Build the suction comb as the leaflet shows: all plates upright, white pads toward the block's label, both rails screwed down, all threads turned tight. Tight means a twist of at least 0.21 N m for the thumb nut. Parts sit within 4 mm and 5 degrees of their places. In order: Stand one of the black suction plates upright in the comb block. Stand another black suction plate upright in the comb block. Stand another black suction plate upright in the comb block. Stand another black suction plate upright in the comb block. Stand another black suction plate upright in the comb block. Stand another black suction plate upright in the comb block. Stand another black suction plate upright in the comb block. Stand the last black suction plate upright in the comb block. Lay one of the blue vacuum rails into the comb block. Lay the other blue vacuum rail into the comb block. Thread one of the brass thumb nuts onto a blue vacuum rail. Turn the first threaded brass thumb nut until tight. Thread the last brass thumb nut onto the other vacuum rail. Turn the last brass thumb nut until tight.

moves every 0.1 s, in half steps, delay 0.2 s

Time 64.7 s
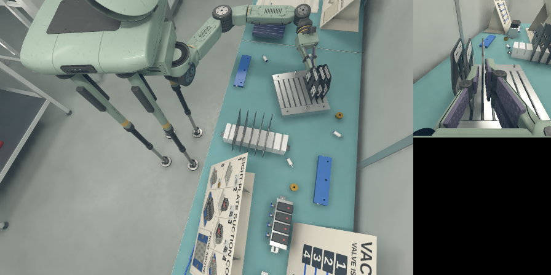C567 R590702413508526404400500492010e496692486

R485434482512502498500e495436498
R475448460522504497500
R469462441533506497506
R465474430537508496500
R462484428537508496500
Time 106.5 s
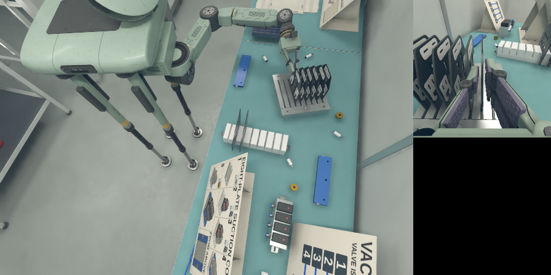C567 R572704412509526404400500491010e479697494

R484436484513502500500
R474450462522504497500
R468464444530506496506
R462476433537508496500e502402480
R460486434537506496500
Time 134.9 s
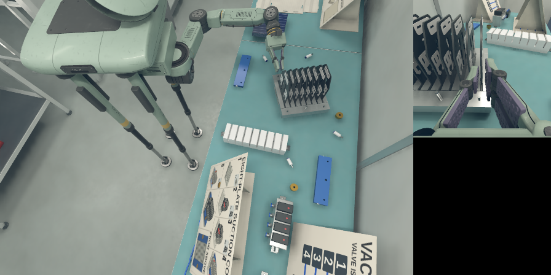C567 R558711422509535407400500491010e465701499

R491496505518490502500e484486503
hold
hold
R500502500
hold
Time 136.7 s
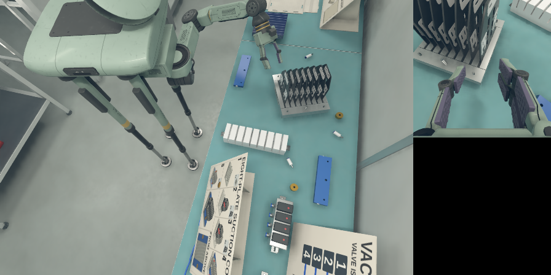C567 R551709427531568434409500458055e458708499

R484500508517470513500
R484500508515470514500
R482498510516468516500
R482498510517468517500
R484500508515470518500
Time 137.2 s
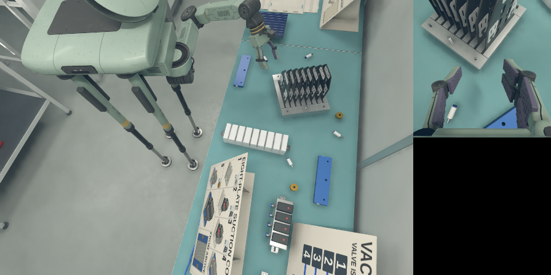C567 R547709429539582459427500432068e456697501

R482500508513470519500
R481502511512470517500
R482502508510470518500
R482500508509470520500
R482500508509468520500
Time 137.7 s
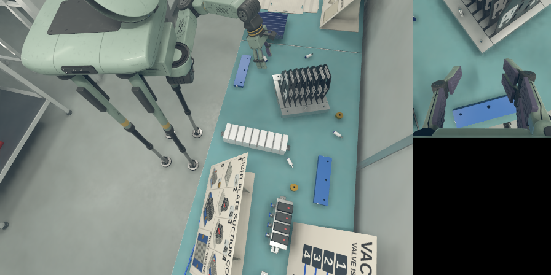C567 R542709432533592481450500413068e457680500

R480500509509468520500
R479502507505470521500
R481502507505470521500e521476488
R481502507503470522500
R481504507503468522500e520482491
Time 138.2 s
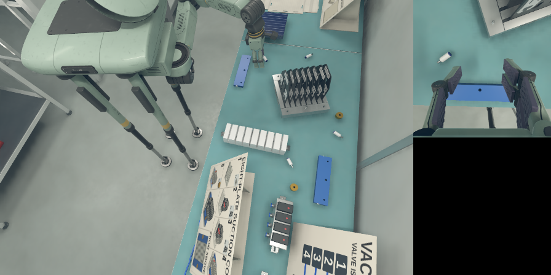C567 R537709434519598496477500403068e460666496

R479504507502468518500
R481504507501468515500
R480504509499464509500
R480506509499462504500
R479506507500464500500
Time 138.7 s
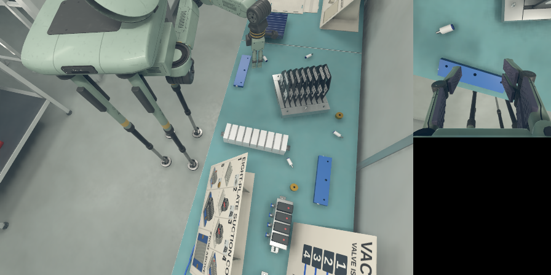C567 R532710436502600501506501400068e463662494

R481506507500464500500
R482506504500462500500
R483508506500462500500
R483510506500462500500e481508507
R483510506500462500500e489524512
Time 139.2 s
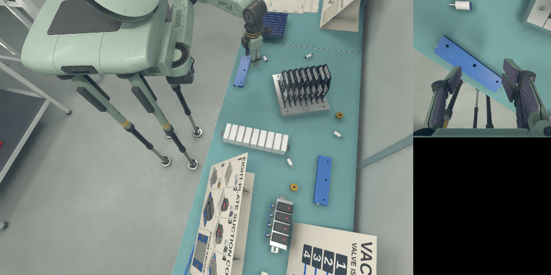C567 R527711438500600501537501407068e456658494

R485510505500464500500
R485510505500464500500
R485512505500462500500
R487512505500462500500
R487514505500462500500e487514505
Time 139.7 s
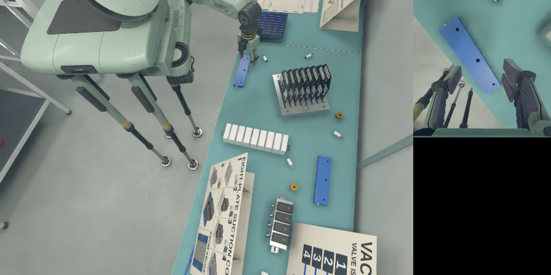C567 R522714439500600501570500428068e451659495

R489514504500462500500e495530510
R491516505500462500500
R492516503500464500500
R492526503500470500500
R492538503500480500500
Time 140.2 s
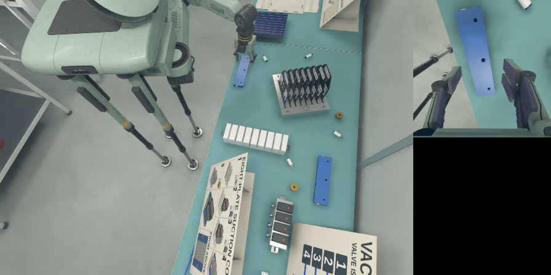C567 R519718440500600501590500457068e448661496

R494544502500490500500
R496538499
R500528500
R500524500e506516506
R500518500
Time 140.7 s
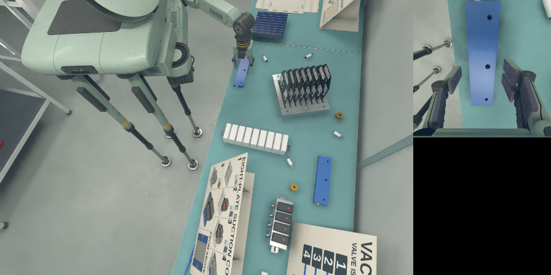C567 R517726441500600501596500472068e446662496

R500512500
R500506500
hold
hold
R500504500498500501496
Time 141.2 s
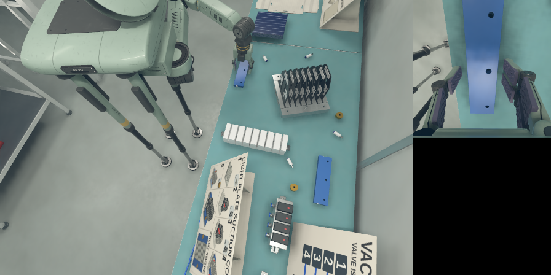C567 R517731441500600501596500472068e447664497

R498508501498500501490
R500510500
R500508500
hold
hold
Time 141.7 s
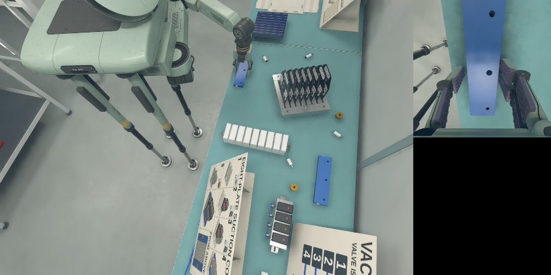C567 R517733441500600500596500472058e447665497

R500500500500500500460
R500500500500500500460
R500500500500500500460
R500500500500498500460
R500500500500498500490
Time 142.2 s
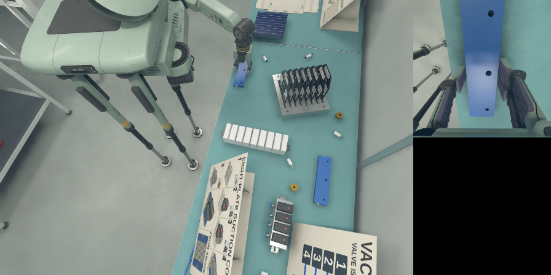C567 R517733441500600500596500472050e447665497

R500500500500500500490
R500500500500500500490
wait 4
R499496498
R499490498
R498482501
R498478501
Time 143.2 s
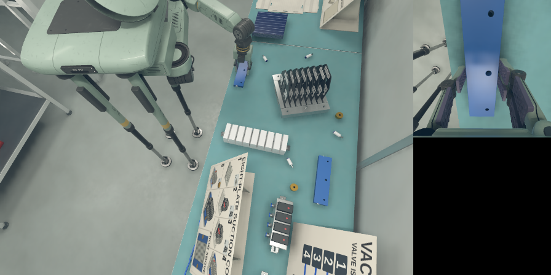C567 R517733441500600500596500473050e447665497

R498474501500506500500
R501474502500516500500
R503480503500526500500
R505486502500534500500
R504488501500538500500
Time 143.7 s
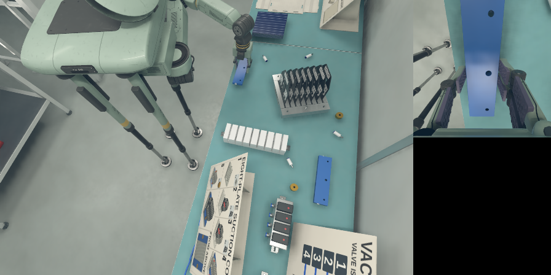C567 R517728441500600500595500467050e446664497

R503488503500540500500
R503488503500538500500
R505488502500538500500
R507486502503540501500
R509486501502540499500
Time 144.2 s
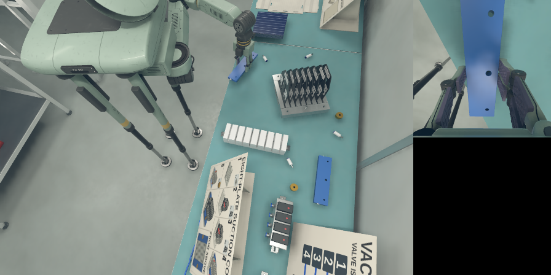C567 R518725442500600500578500437050e447667498

R508488504500538500500
R508488504500538500500
R510488503500538500500
R511488502500538500500e516518503
R510488503500538500500
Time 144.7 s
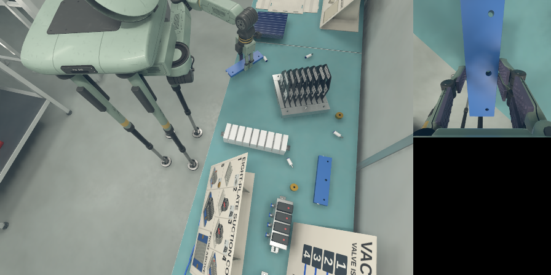C567 R520722442499600500553501415050e450669498

R510488503502540499500
R511490500502538499500e512498498
R511490500500538500500e504476494
R513490502500538500500
R513488502500538500500
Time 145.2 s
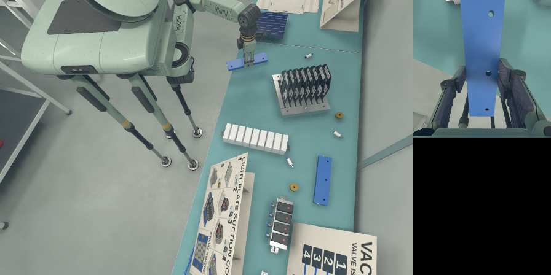C567 R523719443500600501516501401050e454672499

R515490501500538500500
R515490501502540499500
R515492501502540499500e511494496
R515492501500538500500e504474492
R515492501500538500500
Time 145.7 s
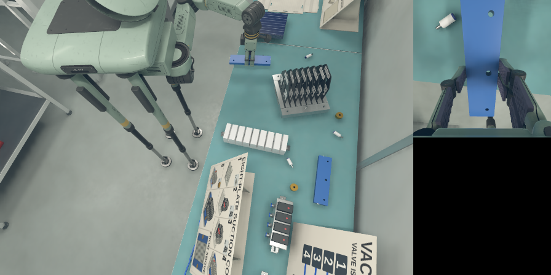C567 R527717443500600501480501402050e457672498

R517490500500540500500e512496498
R517492500500538500500
R520492502500538500500
R520492502499538498500e516500497
R521492499501540497500e508478493
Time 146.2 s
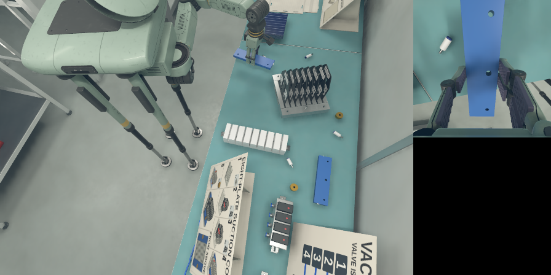C567 R531716444500600501449501414050e460669497

R521494499502538499500
R521494499500538500500e517498494
R521494499500540500500
R521492499499538498500
R521492499499538498500
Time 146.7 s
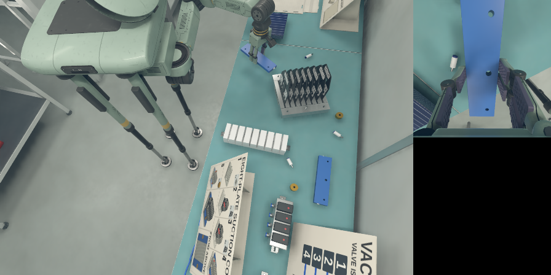C567 R537714444501600501419502441050e464668496

R523496498502538499500
R522496497502540499500e516482492
R524496496500540500500e511474490
R522494497500538500500
R522496497499538498500
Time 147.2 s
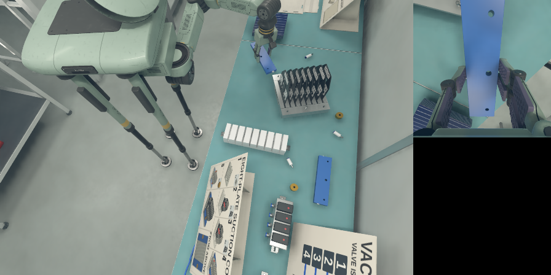C567 R543713443502600501403502474050e470669495

R522496497499538498500
R524498496500538500500
R525498493500540500500
R523498494500540500500
R523498494499538498500e519496493
